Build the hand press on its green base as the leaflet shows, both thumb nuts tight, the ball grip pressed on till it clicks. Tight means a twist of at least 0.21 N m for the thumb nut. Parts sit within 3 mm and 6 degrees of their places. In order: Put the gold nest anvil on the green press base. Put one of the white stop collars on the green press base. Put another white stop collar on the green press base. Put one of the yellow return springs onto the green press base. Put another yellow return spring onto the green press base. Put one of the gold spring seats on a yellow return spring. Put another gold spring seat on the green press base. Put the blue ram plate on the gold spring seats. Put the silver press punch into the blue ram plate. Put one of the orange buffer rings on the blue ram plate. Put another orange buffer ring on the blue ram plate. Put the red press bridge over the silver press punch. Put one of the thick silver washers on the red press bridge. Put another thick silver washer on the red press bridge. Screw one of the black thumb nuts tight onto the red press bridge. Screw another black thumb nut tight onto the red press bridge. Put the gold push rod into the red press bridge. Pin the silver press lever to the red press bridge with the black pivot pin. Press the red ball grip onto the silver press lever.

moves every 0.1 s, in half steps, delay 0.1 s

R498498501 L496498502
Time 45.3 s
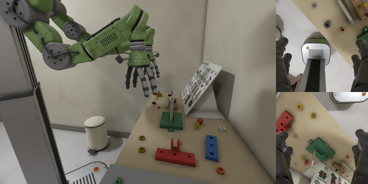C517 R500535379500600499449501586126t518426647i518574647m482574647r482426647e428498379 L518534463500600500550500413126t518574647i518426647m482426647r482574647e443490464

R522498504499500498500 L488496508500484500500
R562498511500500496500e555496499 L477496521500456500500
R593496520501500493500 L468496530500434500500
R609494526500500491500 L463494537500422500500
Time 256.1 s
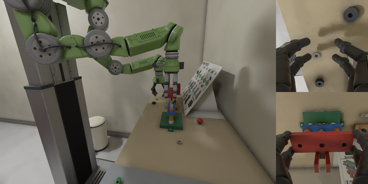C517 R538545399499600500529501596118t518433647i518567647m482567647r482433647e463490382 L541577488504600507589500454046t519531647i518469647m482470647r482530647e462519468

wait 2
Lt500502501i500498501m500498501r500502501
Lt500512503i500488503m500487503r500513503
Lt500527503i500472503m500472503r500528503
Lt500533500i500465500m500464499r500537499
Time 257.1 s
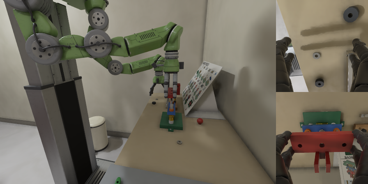C517 R538545399499600500529501596118t518433647i518567647m482567647r482433647e463490382 L541577488504600507589500454125t519570648i518429648m482428648r482572647e462519468

Lt500502499
R496510500 L495498498t500488500i500505500m500505500r500495500
R494530501 L492498497t500486500i500511500m500511500r500489500
R493540499 L489500496t500488500i500511500m500512500r500489500
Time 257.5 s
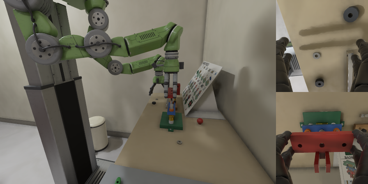C517 R538546399499600500529501596118t518433647i518567647m482567647r482433647e463490382 L541577488504600507589500454126t519572647i518428647m482427647r482572647e462519468

R495532498 L487500497t500493499i500510499m500511499r500490499
R495518498 L486500498t500494500i500510499m500511500r500490499
Rt500526503i500456502m500456502r500543502 L486500498t500495500i500511500m500512500r500490500
L487502496t500495500i500512500m500512500r500489500
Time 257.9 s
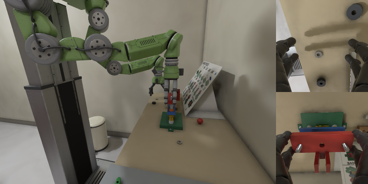C517 R538553399499600499529501596118t518433647i518567647m482567647r482433647e462493382 L539577487504600507589500454099t519558646i518443647m482443647r482558647e460519468

R496500500 L489504496t500494500i500512497m500512497r500488498
L492504497t500493500i500512493m500512492r500489495
L495506498t500492500i500512487m500513486r500488488
L496504500t500492498i500512487m500512487r500487486
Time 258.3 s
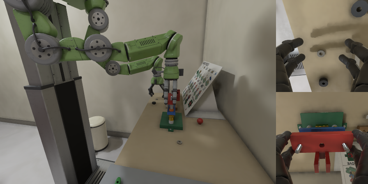C517 R538553399499600499529501596118t518433647i518566647m482566647r482433647e462493382 L537578487504600507589500454077t519551647i518458644m482458644r482543645e458520467

Lt500491494i500511491m500511492r500489489
Lt500491491i500511496m500510497r500490495
Lt500490487i500509499m500506499r500490499
Lt500489490m500506500r500495500
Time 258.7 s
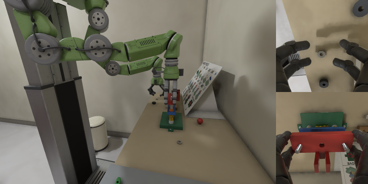C517 R538553399499600499529501596118t518433647i518566647m482566647r482433647e462493382 L537579487504600507589500454051t519539641i518472631m482473631r482529631e458520467

Lt500491494i500504500m500504500r500495500
Lt500493498
Lt500493499
Lt500497499i500502499m500502499r500498499
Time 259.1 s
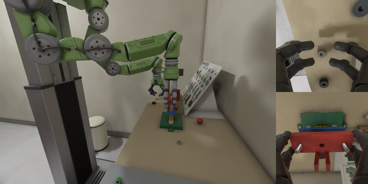C517 R538553399499600499529501596118t518433647i518566647m482566647r482433647e462493382 L537579487504600507589500454032t519527631i518479631m482479631r482522631e458520467

Lt500496498i500505497m500506497r500495497
Lt500497500i500500499m500501500r500500499
Lt500498500i500502500m500502500r500498500
L496500497t500499501i500497502m500497502r500502502
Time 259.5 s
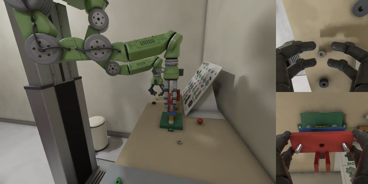C517 R538553399499600499529501596118t518433647i518566647m482566647r482433647e462493382 L537579487504600507589500454024t519521630i518482629m482482629r482518629e458520467

L494516496i500498501
L492534497m500498500
L492532497r500501500
L496520497t500496500i500503500m500503500r500497500
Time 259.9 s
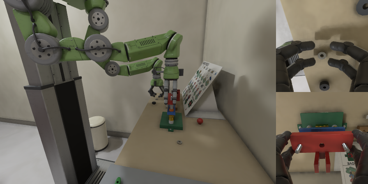C517 R538553399499600499529501596118t518433647i518566647m482566647r482433647e462493382 L536583487503600507589500454025t519521631i518480631m482480631r482520631e457521467

L499508498t500494500i500505500m500505500r500495500
L497506499r500495500
L497502499t500497500i500505500m500505500r500495500
Lt500498500i500505500m500505500r500495500
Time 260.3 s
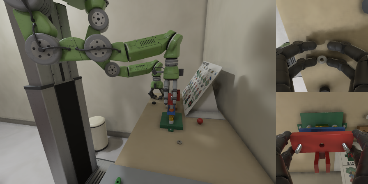C517 R538553399499600499529501596118t518433647i518566647m482566647r482433647e462493382 L536586487503600507589500454016t519515631i518483631m482484631r482516631e457522467

Lt500497500i500505500m500501500r500500499
Lt500497500i500504500m500500499r500500499
Lt500501500i500501500m500502499r500498499
Lt500500499i500502498m500505498r500494498
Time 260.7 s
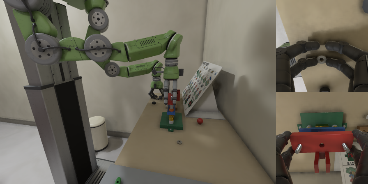C517 R538553399499600499529501596118t518433647i518566647m482566647r482433647e462493382 L536586487504600507589500454007t519512631i518489631m482485631r482515631e457522467

Lt500499498i500504497m500507497r500493497
Lr500493497
Lr500493497
Lt500499499m500508496r500492496
Li500501500r500492497
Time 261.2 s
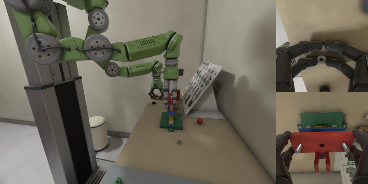C517 R538553399499600499529501596118t518433647i518566647m482566647r482433647e462493382 L536586487504600507589500454002t519511628i518493628m482484631r482515631e457522467

hold
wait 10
Rt500520503i500467503m500467503r500533503 L497494499
Rt500507502i500489503m500489503r500511503 L497488499
Rt500499500i500501500m500501500r500499500 L499472498
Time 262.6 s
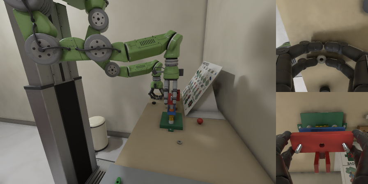C517 R538553399499600499529501596119t518432647i518567647m482567647r482433647e462493382 L536585487504600507589500454001t519511628i518493628m482485631r482515631e457522467

R496492500t500499500i500501500m500501500r500499500 L502456490
R496470500t500499500i500501500m500501500r500499500 L510444462
R494446496500504500500t500506501i500494502m500494502r500506502 L514440430
R487430478499524498500t500517503i500477504m500477504r500523504 L514442408
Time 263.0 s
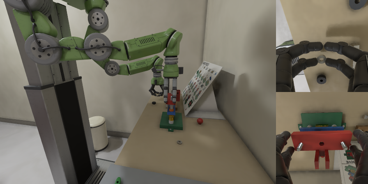C517 R537548399499600499530501595120t518432647i518568647m482568647r482432647e462491382 L538575480504600508589500454001t519511628i518494628m482485631r482514631e458519466

R475430454498548496500t500527503i500461503m500461503r500539503 L511446398
R460454426498564496500t500497498i500505498m500505498r500495498e459500471 L506448396
R451482406498572496500t500493497i500512496m500513496r500488496e453526465 L503446395
R461498392496574497500t500495497i500512496m500513496r500488496e464532464 L506446396
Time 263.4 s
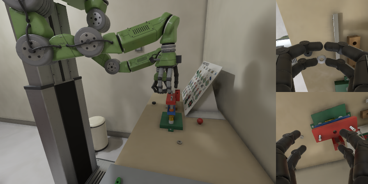C517 R532538389502600499560500580089t518444649i518550650m482550650r482450650e457488378 L540566461504600508589500454001t519511628i518494628m482485631r482514631e460517464

R482498388495574498500t500509498i500497497m500497497r500504497e487520466 L509444397
R510502387496570500500t500507499i500491499m500491499r500509499e517508467 L511446398
R530512395496564500500t500507500i500496500m500496500r500504500 L513446397
R536536408496556500500t500502500i500495500m500495500r500505500 L513448397
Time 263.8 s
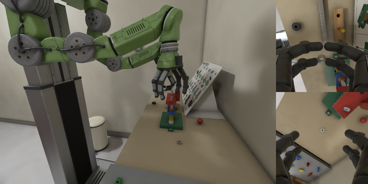C517 R532539363501600495593501536086t518449646i518551647m482551647r482449647e455492369 L542553437504600508589500454001t519511628i518494628m482485631r482514631e469511457

R528564423495548498500t500501500i500497500r500503500 L511446398
R514588453495534498500t500501500 L509448402
R503604479496520497500i500495500m500495500r500505500 L506454410e537462457
R496614497498512496500t500512500i500480499m500481499r500520499 L503486440e520474472
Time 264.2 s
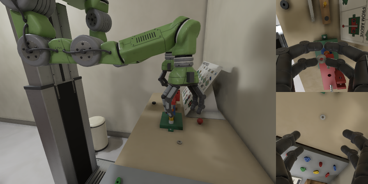C517 R536552352499600493599502512081t518451646i518548647m482548647r482452647e459496366 L544544419504600508589500454001t519511628i518494628m482485631r482514631e475505450

R496614502498508496500t500501500i500501500m500501500r500499500 L502514472
R497596504499506498500m500505500r500495500 L499520494
R499570503
R499538503
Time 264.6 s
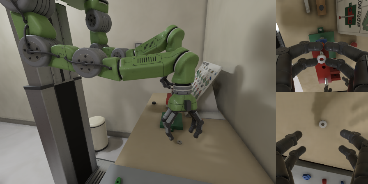C517 R536575352499600492600502506078t518453647i518547647m482547647r482454647e459506366 L545546413504600508589500454001t519511628i518494628m482485631r482514631e478503446

R498514501499500498500
hold
R498498501499500498500
hold
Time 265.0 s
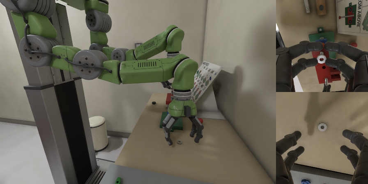C517 R536577352499600492600501506080t518452646i518548647m482548647r482453647e459506366 L545546413504600507589500454001t519511628i518494628m482485631r482514631e477503446

hold
R499498503
R500498504 L499500503
hold
hold
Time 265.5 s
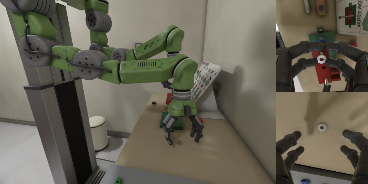C517 R536577352500600492600501506080t518452646i518548647m482548647r482453647e459506366 L545546413504600507589500454001t519511628i518494628m482485631r482514631e478503446

L498498501
hold
Rt500498500i500501500m500502500r500498500
Rt500492501i500508501m500508501r500492501
Rt500483502i500517502m500517502r500483502
Rt500480500i500522500m500520500r500480500
Rt500484499i500518499m500518499r500482499
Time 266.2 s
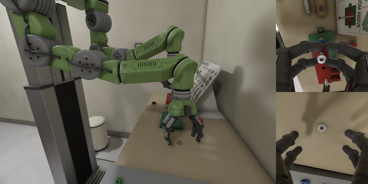C517 R536577353500600492600501506097t518443648i518556648m482556648r482444648e459506366 L545546413504600507589500454001t519511628i518494628m482485631r482514631e478503446

Rt500491499
Rt500494499m500505499
hold
Rt500499500
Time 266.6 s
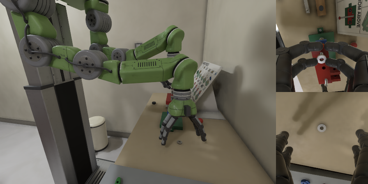C517 R536577353500600492600501506126t518426647i518574647m482574647r482426647e459506366 L545546413504600507589500454001t519511628i518494628m482485631r482514631e478503446

R498500501t500510500i500494500m500495500r500505500 L497500499
R498502501t500513500i500488500m500489500r500511500 L496502497
R496504502t500511500m500489500r500511500 L495504498
Rt500508499i500490499m500489499r500510499 L496506500
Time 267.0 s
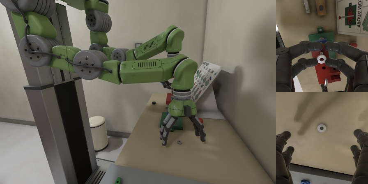C517 R536577353500600492600501506118t518434647i518568647m482568647r482432647e459506366 L545546413504600507589500454001t519511628i518494628m482485631r482514631e478503446

R496502502t500506500i500490500m500489500r500511500 L496512500
R498502501t500505500i500489500m500489500r500511500 L497520499
R498504501t500505500i500489500m500488500r500512500 L498526501r500492496
Rt500506500i500489499m500489498r500511498 L496524502
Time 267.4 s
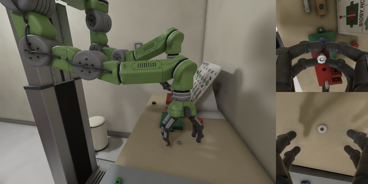C517 R536578353500600492600501506096t518443647i518555647m482554647r482446647e459507366 L545549413504600507589500454001t519511628i518494628m482485631r482515631e477505446

R498502501t500507500i500489495m500489494r500511494 L496514502
R498502501t500508500i500488490m500487488r500512488 L498506501
Rt500509498i500487485m500488486r500513486
Rt500509495i500489489m500489490r500511490
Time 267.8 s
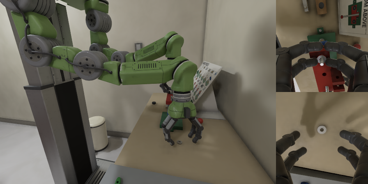C517 R536579353500600492600501506073t518451647i518540642m482538641r482461641e459507366 L545552413504600507589500454001t519511628i518494628m482485631r482514631e477507447

Rt500509491i500490493m500490495r500510495
Rt500510488i500490498m500490499r500509499
Rt500511489i500494499m500494499r500506499
Rt500509493i500495500m500495500r500505500
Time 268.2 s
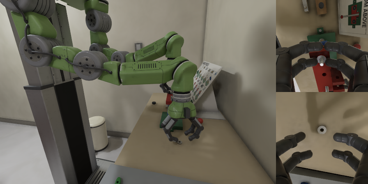C517 R536579353500600492600501506046t518464638i518526631m482525631r482474631e459507366 L545552413504600507589500454001t519511628i518494628m482484631r482514631e477507447

Rt500507497i500497500
Rt500507499r500502500
Rt500503499m500499499r500501499
Rt500505498i500494497m500493497r500507497
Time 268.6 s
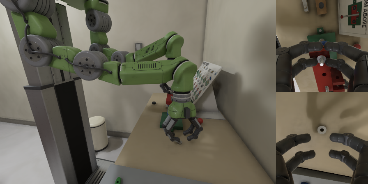C517 R536579353500600492600501506030t518475631i518521631m482521631r482479631e459507366 L545552413504600507589500454001t519511628i518494628m482484631r482514631e477507447

R497512499t500503500i500499500m500501500r500501500
R497532499t500503500i500496499m500497499r500504499
R497538499t500501501i500503501m500503501r500497501
R498530501i500501501m500500501r500499501
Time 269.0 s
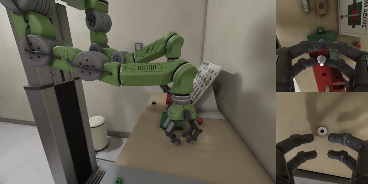C517 R536582353500600492600501506023t518479630i518518630m482518630r482482630e459508366 L545552413504600507589500454001t519511628i518494628m482485631r482514631e477507447

R498516501t500505501i500496501m500496501r500504501
R498508501i500496501r500504501
R496504502t500505500i500495500m500495500r500505500
Rt500504500i500495500m500495500r500505500
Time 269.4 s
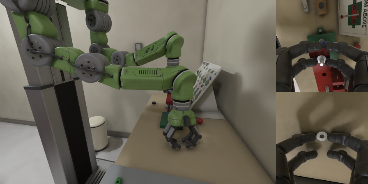C517 R536586353500600492600501506017t518483631i518516631m482516631r482484631e460509366 L545552413504600507589500454001t519511628i518494628m482484631r482514631e477507447

Rt500500499i500498499m500499499r500502499
Rt500501498i500495497m500497498r500503498
Rt500502497i500494496m500497497r500503497
Rt500504498i500494497m500496498r500504498
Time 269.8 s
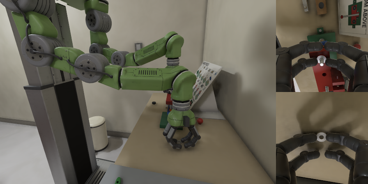C517 R536587353500600492600501506014t518484630i518514631m482512630r482488630e460509366 L545552413504600507589500454001t519511628i518494628m482484631r482514631e477507447

Ri500493498m500496499r500504499
Ri500493497
R498500501
hold
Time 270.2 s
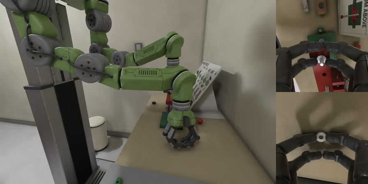C517 R536587353500600492600501506014t518484630i518514631m482508628r482493628e460509366 L545552413504600507589500454001t519511628i518494628m482485631r482514631e477507447

hold
R498496501
R498490501 Lt500502501i500497501m500505498r500496498
R500476500 L496500502t500506502i500491502m500500499r500501499
R500458500t500503499i500495498m500501501r500499501 L496494500t500508502i500488503m500497500r500504500
R500434500i500496498m500503501r500497501 L496466500m500496500r500505500
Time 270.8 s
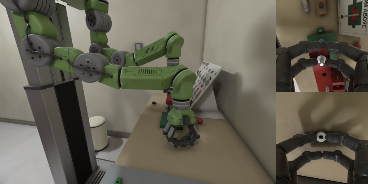C517 R536585353500600492600501506014t518484630i518514631m482508628r482493628e459509366 L545552413504600507589500454006t519513629i518491629m482485631r482515630e477507447

R497414504 L499442507499496498500t500501501i500496501m500498500r500502500
R499398512m500501500r500499500 L505454546497476499500t500505500i500494500m500494500r500506500
R499394525i500495497 L511486589498456501500t500510501i500489500m500490500r500510500
R500404554t500504498m500498499r500502499 L514514616496446502500t500512502i500488500m500488500r500512500
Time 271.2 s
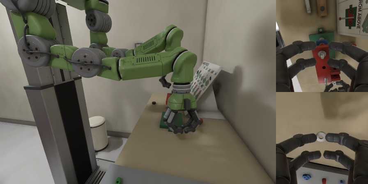C517 R536569354500600492600500506014t518484631i518514631m482510629r482490629e458504367 L545545416504600507592499460021t519519631i518482631m482481631r482519630e477503448

R499418579i500494497 L516526622498442501500r500508500
R498430595t500505498i500493497m500498499r500502499 L514534621498440501500
R499436597 L510534618498440501500t500501499
R499448592 L511534615497440499500t500500498
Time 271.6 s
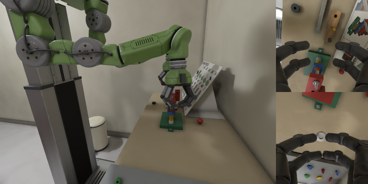C517 R536551368500600491600500506014t518484631i518514631m482508628r482492628e458496372 L548549440500600505600500500045t519531633i518470631m482470631r482530631e476507457

R497462580i500493496 L512534613499440498500
R497492548 L511534611499440498500
R497518517t500503498i500495497m500501501r500499501 L509536612499440498500
R498522501t500502498i500496498m500502501r500498501 L512536613499440498500
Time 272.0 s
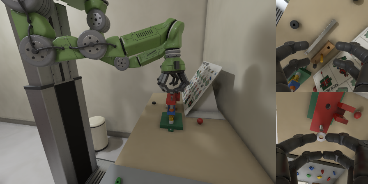C517 R536544383500600491600501506014t518484631i518514631m482508628r482492628e460490378 L551557464499600502591500542045t519531631i518470631m482469631r482530631e476513464

L513534610499440498500
L514532607500442496500
L515532602500444496500
L513536579501456497500
